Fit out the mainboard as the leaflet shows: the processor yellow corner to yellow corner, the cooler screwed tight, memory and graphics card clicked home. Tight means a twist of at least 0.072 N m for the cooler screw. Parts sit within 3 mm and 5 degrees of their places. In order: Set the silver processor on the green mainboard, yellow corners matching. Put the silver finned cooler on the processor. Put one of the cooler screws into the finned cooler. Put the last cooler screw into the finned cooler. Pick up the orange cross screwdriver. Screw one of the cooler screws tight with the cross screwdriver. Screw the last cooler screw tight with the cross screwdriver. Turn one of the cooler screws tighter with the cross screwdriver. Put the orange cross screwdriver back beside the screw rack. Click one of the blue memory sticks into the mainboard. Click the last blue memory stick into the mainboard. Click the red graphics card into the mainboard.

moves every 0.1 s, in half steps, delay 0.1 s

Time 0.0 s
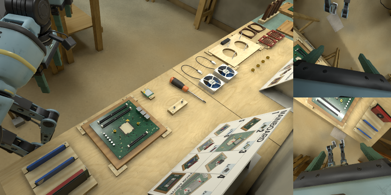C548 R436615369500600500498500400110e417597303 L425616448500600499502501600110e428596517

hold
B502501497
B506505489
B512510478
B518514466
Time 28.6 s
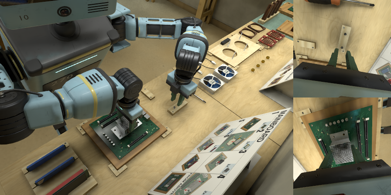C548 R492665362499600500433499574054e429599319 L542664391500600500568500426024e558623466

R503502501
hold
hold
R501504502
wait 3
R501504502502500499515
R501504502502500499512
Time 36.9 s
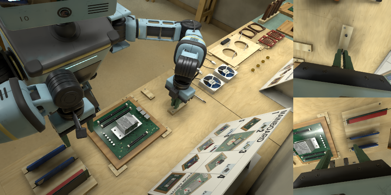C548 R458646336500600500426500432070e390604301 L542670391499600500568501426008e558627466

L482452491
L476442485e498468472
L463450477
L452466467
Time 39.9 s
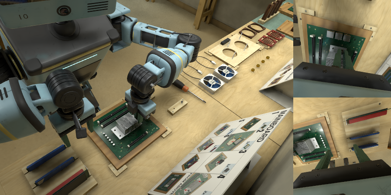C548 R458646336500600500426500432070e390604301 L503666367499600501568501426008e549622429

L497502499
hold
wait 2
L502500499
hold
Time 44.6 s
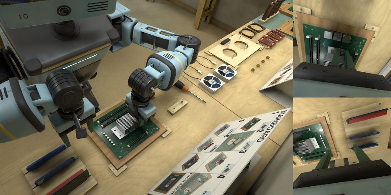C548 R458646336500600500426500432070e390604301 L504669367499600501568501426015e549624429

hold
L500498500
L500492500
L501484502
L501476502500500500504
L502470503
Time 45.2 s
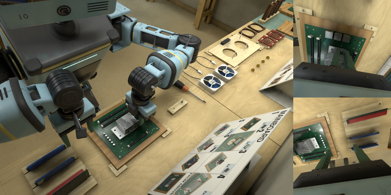C548 R458646336500600500426500432070e390604301 L504667367499600501568501426015e549623429

L503468505
L506466506
L506470506500500500506
L503480505
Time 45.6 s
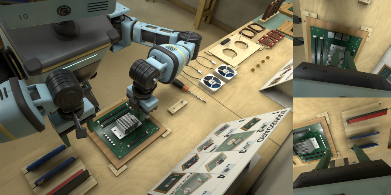C548 R458646336500600500426500432070e390604301 L505660368499600500568501426021e549620429

L501492502500500500497
L500498500
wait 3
L500500500
hold
hold
L505500504
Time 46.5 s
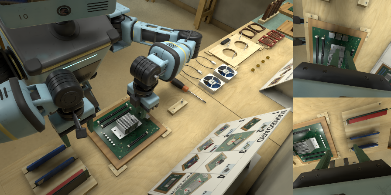C548 R458646336500600500426500432070e390604301 L505658368499600500568501426018e550619430

L514500510
L536500522e514496536
L558502533
L573502545
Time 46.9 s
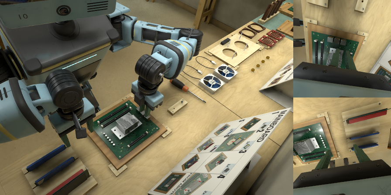C548 R458646336500600500426500432070e389604301 L511658372499600500568501426018e551619434

L580502552
L582500558
L583500563
L583500563e510502587
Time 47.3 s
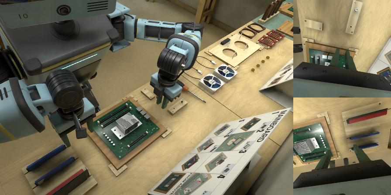C548 R458646336500600500426500432070e389604301 L528658383498600500568501426018e556621451

L583502560
L576506553
L565512543
L549522534
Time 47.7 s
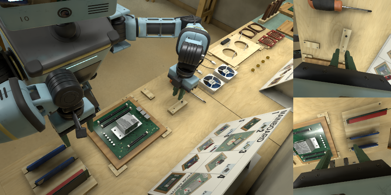C548 R458646336500600500426500432070e390605301 L544659395498600500568501426018e558622468

L535528524
L520534516
L509536506e499506513
Re500494500 L503536501
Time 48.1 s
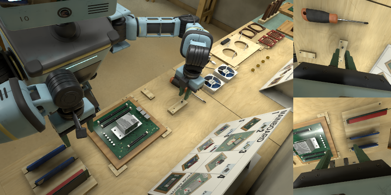C548 R458646336500600500426500432070e390605301 L551666400498600500568501426018e557625475

L502532499e498508504
L500526500
L498524501
L500514500
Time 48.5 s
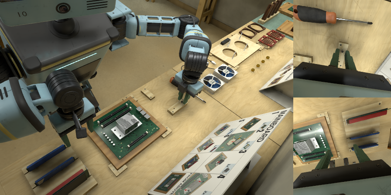C548 R458647336500600500426500432070e389603301 L551672400498600501568501426018e557626477

L499508498
L497506499
hold
hold
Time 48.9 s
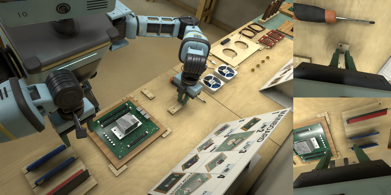C548 R458646336500600500426500432070e389603301 L551674400499600500568501426018e557628477

hold
L500500500500500500496
L502500499
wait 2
L499502498500500500495
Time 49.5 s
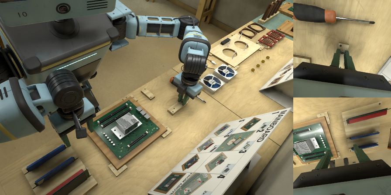C548 R458646336500600500426500432070e389603301 L551674400499600500568501426014e557628477

hold
L500500500500500500497
hold
hold
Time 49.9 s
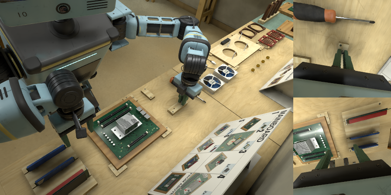C548 R458646336500600500426500432070e389603301 L551674400499600500568501426008e557628476

hold
R499500498 L500498500
R496502498 L500496500
R491502494 L501490502
R485504488 L501484502
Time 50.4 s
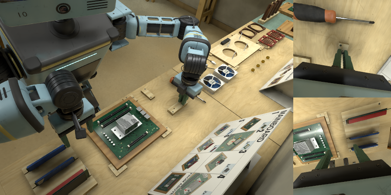C548 R457647335500600500426500432070e389603301 L551674400499600500568501426008e557628476

R481506486 L500480500
R478508486 L499476498
R478506486 L495466496
R478504486 L488454493
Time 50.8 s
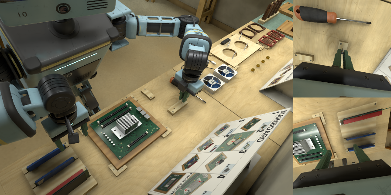C548 R453648332500600500426500432070e384605300 L551669400499600500568501426008e557626476

R478502486 L483440489
R481504486 L477430487
R489504491 L464438478
R497502495 L450456471e500474457
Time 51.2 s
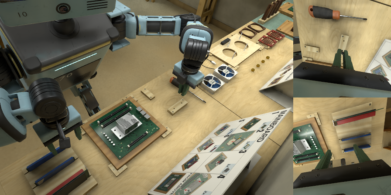C548 R449649330500600500426500432070e379607300 L547656397499600500568501426008e557622472

L434478462e500468450
L421492454e497466442
L415500451
L417492447
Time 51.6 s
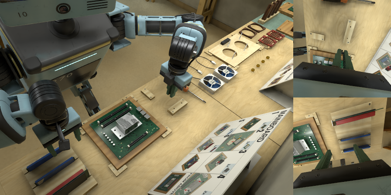C548 R449649329500600500426500432070e378607299 L532651389499600501568501426008e557616461

L417504447e486486421
L419504446
L417502447
L415502448
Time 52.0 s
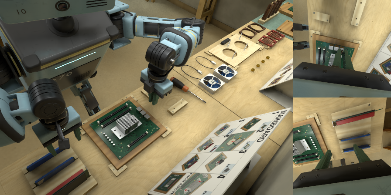C548 R449649329500600500426500432070e378606300 L514651377499600501568501426008e554613444

L415498444e462486414
Re500502500 L418498442
L417502444e453486418
L417508452
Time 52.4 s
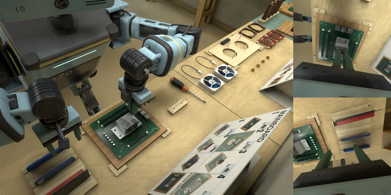C548 R449649329500600500426500432070e378605300 L496652365499600501568502426008e546611426

L432502459
L452518472
L475522483
L488526493
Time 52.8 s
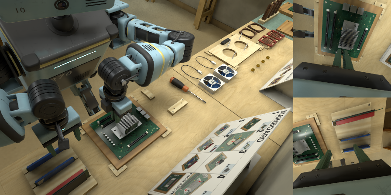C548 R449649329500600500426500432070e378606299 L483654358499600501568501426008e537610413

R500500500 L495530496
L496532498
L499530498
L501524502
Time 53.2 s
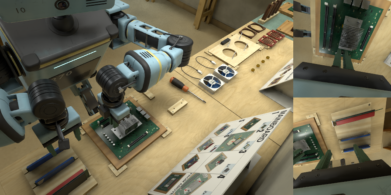C548 R449649329500600500426500432070e378606299 L482660357499600500568501426008e536614411

L503516501
L503508501
hold
hold
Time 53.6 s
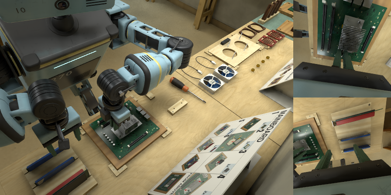C548 R449649329500600500426500432070e378606299 L482663357499600500568501426008e537616411

hold
L498502501
hold
L500504500
L500508500
L500510500
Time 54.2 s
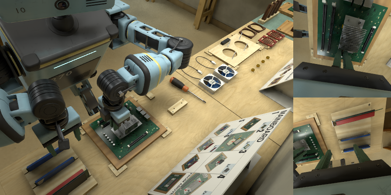C548 R449649329500600500426500432070e378606299 L482664357499600500568501426008e537616411

L500508500
L500508500
L500508500
hold
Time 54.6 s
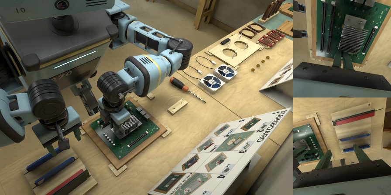C548 R449649329500600500426500432070e378606299 L482666357499600501568501426008e537617411

L497502499
hold
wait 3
L501502502
L503502501
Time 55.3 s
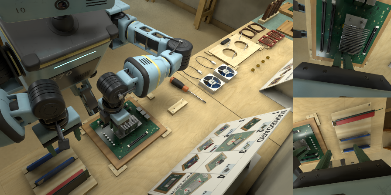C548 R449649329500600500426500432070e378606300 L482666357499600500568501426008e537618411

hold
L502502499
hold
L500504500
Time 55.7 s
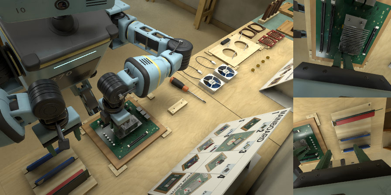C548 R449649329500600500426500432070e378606300 L482667357499600500568501426008e537618411

L501506502
hold
L500502500
L500502500
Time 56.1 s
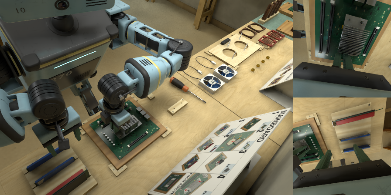C548 R449649329500600500426500432070e378606299 L482668357499600500568501426008e537618411

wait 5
L500502500
hold
hold
L498504501
hold
L500506500
L500508500
hold
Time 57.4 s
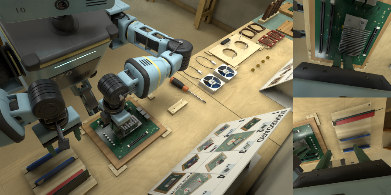C548 R449649329500600500426500432070e378606299 L482668357499600500568501426008e537619411

hold
hold
L500506500
L500504500
L500502500
L500500500
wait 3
L500502500
hold
L500504500
hold
hold
L499500498
L499498498
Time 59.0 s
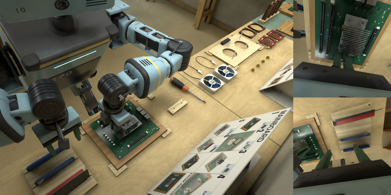C548 R449649329500600500426500432070e378606300 L482668357499600500568501426008e537619411

L499496498
hold
hold
hold
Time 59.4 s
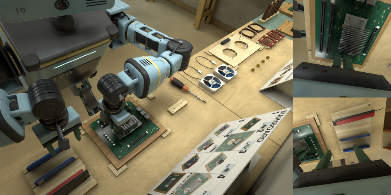C548 R449649329500600500426500432070e378606299 L482667357499600500568501426008e537618411

L500502500
L498504501
hold
L500502500
L500502500
hold
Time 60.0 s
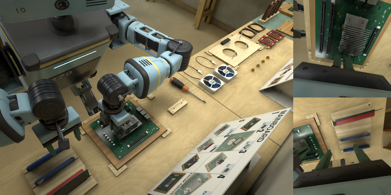C548 R449649329500600500426500432070e378606300 L482668357499600500568501426008e537619411

hold
hold
hold
L502500499
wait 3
L500502500
L499502498
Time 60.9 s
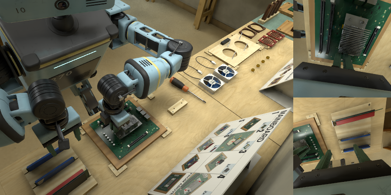C548 R449649329500600500426500432070e378606299 L482668357499600500568501426008e537619411

L499502498
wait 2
L499502498
hold
L500502500
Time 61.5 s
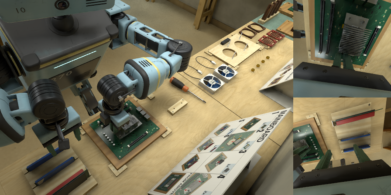C548 R449649329500600500426500432070e378606299 L482668357499600501568501426008e537619411

hold
L501504502
hold
hold
L500502500
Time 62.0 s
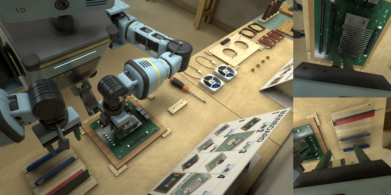C548 R449649329500600500426500432070e378606299 L482669357499600500568501426008e537620411

hold
hold
hold
L500498500500500500507
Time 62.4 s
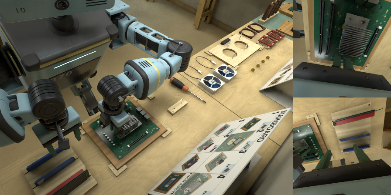C548 R449649329500600500426500432070e378606299 L482669357499600500568501426008e537620411

hold
hold
hold
L500498500
L500496500
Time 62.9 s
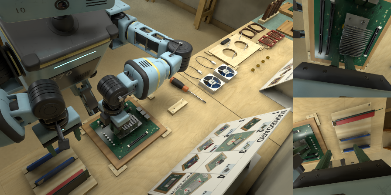C548 R449649329500600500426500432070e378606300 L482669357499600500568501426015e537620411

L500488500
L498480501
L498468501500500500505
L501454502
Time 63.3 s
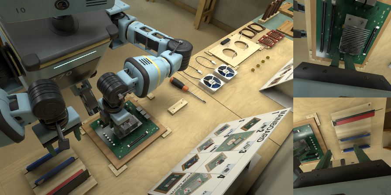C548 R449649329500600500426500432070e378606300 L482666357499600500568501426015e537618411

L503446501
L502444499e496464501
L502456499
L499474498
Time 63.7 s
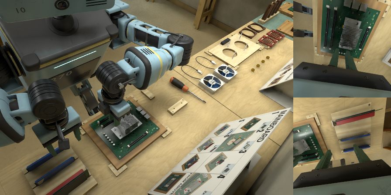C548 R449649329500600500426500432070e378606300 L482655357499600500568501426020e537612411

L499490498
hold
hold
hold
L502500503
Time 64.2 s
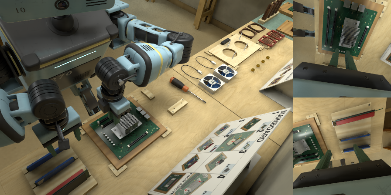C548 R449649329500600500426500432070e378606299 L482652357499600500568501426020e536610411

L506498506500502500505
L517498515500510500500
L529498526500516500500
L544496541500524500500
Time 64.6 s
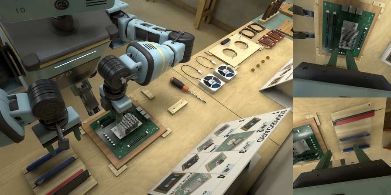C548 R449649329500600500426500432070e378606299 L484652359499600500564501423025e537610413

L553494551500530500505
L558494558500532500500
L559496559502534499504e540500572
L560498561502536499500e537484581
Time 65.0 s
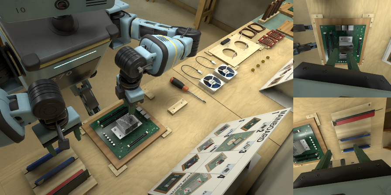C548 R449649329500600500426500432070e378606299 L496651370499600500546501411034e546612424

L561498560500536500503e533484586
L561498560500534500500
L560504558502534499503
L561502556502534499500
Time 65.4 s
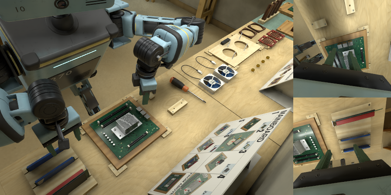C548 R449649329500600500426500432070e378606300 L509651383499600500521500402040e553611442

L561500553500534500503
L559502557500536500500
L556506559500536500503
L551506559500534500500e502508583
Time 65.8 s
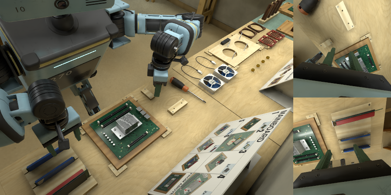C548 R449649329500600500426500432070e378606299 L521651395500600500495500400046e557615460

L551504559502534499503
L556502559502536499500
L561500556500536500500
L559504557500534500500
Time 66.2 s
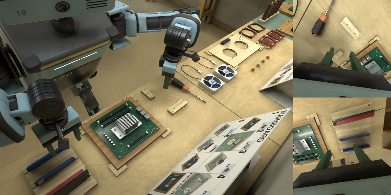C548 R449649329500600500426500432070e378607299 L533652408500600501469501405049e556617477

L555504554500534500505e482502570
L554506553500534500500
L553512551502532499500
L547520546502528499500
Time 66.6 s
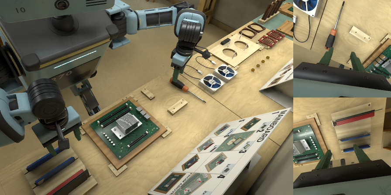C548 R449649329500600500426500432070e378606300 L545653420500600500446500416054e553619492

L537526538500520500500
L525534527499512498500
L514540517500508500505
L508536509
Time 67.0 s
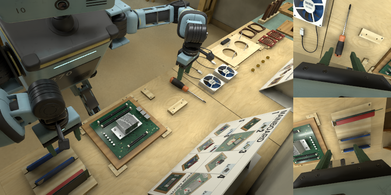C548 R449649329500600500426500432070e378606299 L552660427500600501436500423055e549621502

L506528506500502500496
L504518502
L502510499
hold
